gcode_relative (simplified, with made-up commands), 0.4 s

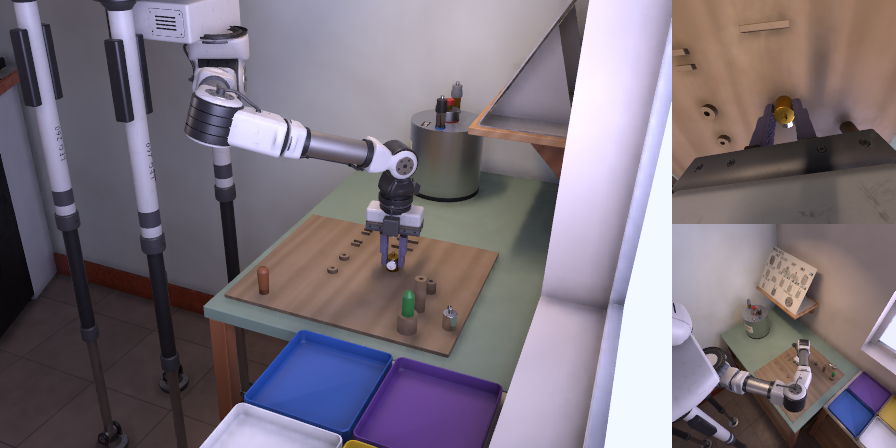R 698 -94 33, 0 0 -100, 99 13 0, 25. Base. Camera 1095 -1257 741, -37 81 -46, 91 41 0

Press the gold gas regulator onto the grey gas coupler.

G91 G1 X-13.3 Y41.7 Z49.3 A0.0 B0.0 C-5.3 S12.1
